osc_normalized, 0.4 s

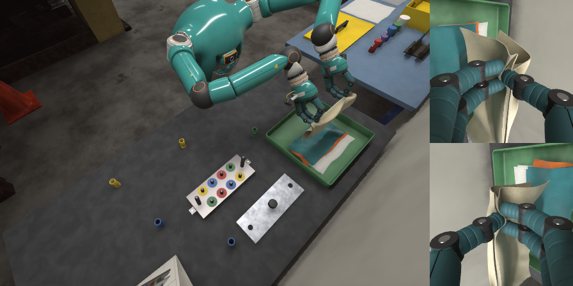R 691 -80 202, 71 1 -71, -71 0 -71, 0, tips 0 -5 142, 12 7 145, -12 7 145. L 690 99 202, 71 1 -70, 70 1 71, 0, tips 0 8 142, 12 -5 144, -12 -3 145. Base. Camera 807 -608 777, -42 30 -86, 65 76 -5

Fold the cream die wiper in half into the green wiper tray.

[0.368, 0.016, -0.129, 0.000, -0.107, 0.000, 1.00, 0.000, 0.000, 0.000, 0.000, 0.000, 0.000, 0.000, 0.000, 0.000, 0.366, 0.011, -0.134, -0.002, -0.109, 0.000, 1.00, 0.000, 0.000, 0.000, 0.000, 0.000, 0.000, 0.000, 0.000, 0.000, 0.000, 0.000, 0.000]
